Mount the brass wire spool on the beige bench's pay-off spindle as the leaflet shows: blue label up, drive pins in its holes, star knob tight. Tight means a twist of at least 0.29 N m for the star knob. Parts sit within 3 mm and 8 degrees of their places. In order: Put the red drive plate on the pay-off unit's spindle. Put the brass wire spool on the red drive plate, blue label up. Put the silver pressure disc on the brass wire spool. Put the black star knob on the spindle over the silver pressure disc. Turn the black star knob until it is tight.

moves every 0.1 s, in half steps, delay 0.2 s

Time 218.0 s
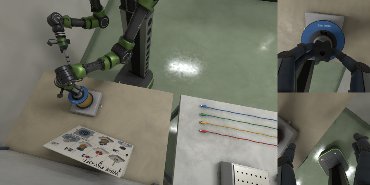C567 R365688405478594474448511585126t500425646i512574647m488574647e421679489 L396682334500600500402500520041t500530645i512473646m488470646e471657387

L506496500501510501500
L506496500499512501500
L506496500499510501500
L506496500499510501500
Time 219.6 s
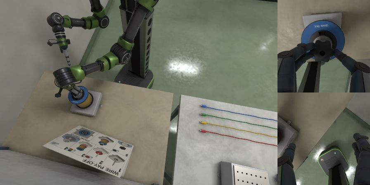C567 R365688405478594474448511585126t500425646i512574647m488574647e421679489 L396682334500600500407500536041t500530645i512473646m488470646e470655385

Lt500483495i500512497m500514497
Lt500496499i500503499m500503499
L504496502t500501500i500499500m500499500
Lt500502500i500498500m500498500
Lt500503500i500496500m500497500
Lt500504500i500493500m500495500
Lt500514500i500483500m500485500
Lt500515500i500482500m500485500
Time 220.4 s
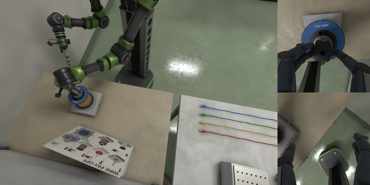C567 R365688405478594474448511585126t500425646i512574647m488574647e421679489 L396682334500600501407500536047t500533645i512470646m488468646e470655385

Lt500511500i500488500
hold
Li500499500
hold
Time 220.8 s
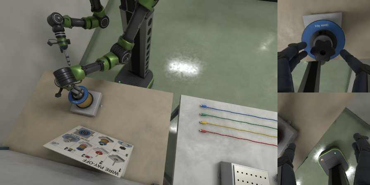C567 R365688405477594474448511585126t500425646i512574647m488574647e421679489 L396682334500600501407500536077t500547645i512453646m488454646e470655385

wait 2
L503494500
L503482500
L506464500499500501500
L517438501498498504500
L538424498495494510500
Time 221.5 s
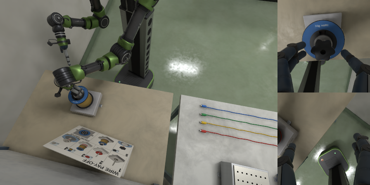C567 R365688405477594474448511585126t500425646i512574647m488574647e421679489 L396681334500600501407500536080t500549645i512452646m488452646e469655385

L574432490489486518500
L604456487483480526500
L620482484480476531500
L620502484481478530500
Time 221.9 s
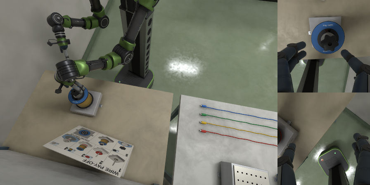C567 R365688405478594474448511585126t500425646i512574647m488574647e421679489 L404668332493600496405494531080t500549645i512452646m488452646e472656384

L604512487486482523500
L581514489491488514500
L554512495495494507500
L534508496
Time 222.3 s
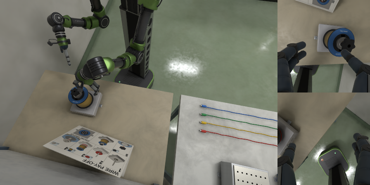C567 R365687405477594474448511585126t500425646i512574647m488574647e421679489 L424668329477596483404480520080t500549645i512452646m488452646e490668393

hold
hold
hold
hold
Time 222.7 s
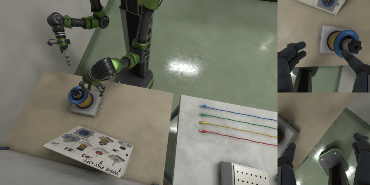C567 R365688405478594474448511585126t500425646i512574647m488574647e421679489 L429669328475595481404479519080t500549645i512452646m488452646e495671396

hold
hold
hold
hold
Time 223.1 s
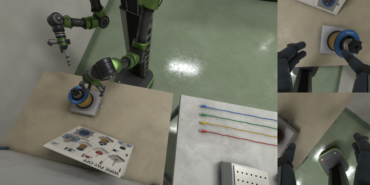C567 R365688405477594474448511585126t500425646i512574647m488574647e421679489 L430669328476595481404479519080t500549645i512452646m488452646e495671396

hold
hold
hold
hold
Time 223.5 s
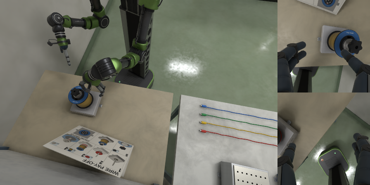C567 R365688405477594474448511585126t500425646i512574647m488574647e421679489 L429669328476595481404479519080t500549645i512452646m488452646e495671396

done
